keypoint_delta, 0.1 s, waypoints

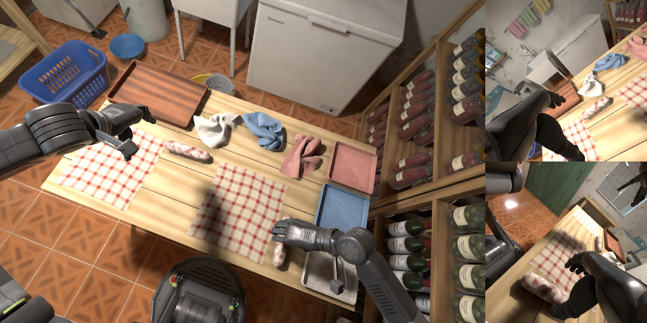R 217 747 44, 0 100 0, -95 0 31, 78, tips 15 0 125, 21 93 126, 4 93 125, -12 94 122, -27 95 107. L -213 549 283, 0 100 0, -34 0 -94, 96, tips 15 12 123, 21 -106 124, 4 -106 125, -13 -107 122, -28 -104 102. Base. Camera 858, 9 92 38, 100 -9 0

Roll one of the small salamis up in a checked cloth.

R501559504504499498496499501t500500500i500500500m500500500r500500500l500500500 L500501501 B500500500
